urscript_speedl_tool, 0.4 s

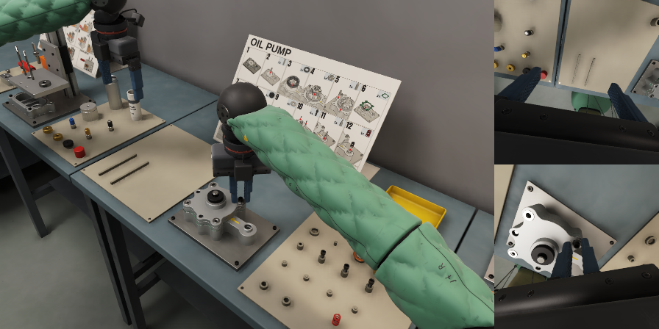R 1 533 587, 1 100 1, 99 -1 12, 16. L -282 405 818, -1 100 0, 77 0 -64, 110. Base. Camera 1388, 2 61 79, 100 -3 0

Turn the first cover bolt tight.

speedl(in_tool([0.001, 0.001, 0.001, 0.00, 0.00, -1.15]), a=5) # right
rq_move(218) # right
speedl(in_tool([0.000, 0.000, 0.000, 0.00, 0.00, 0.00]), a=5) # left
rq_move(0) # left
set_base([0.000, 0.000, 0.000])
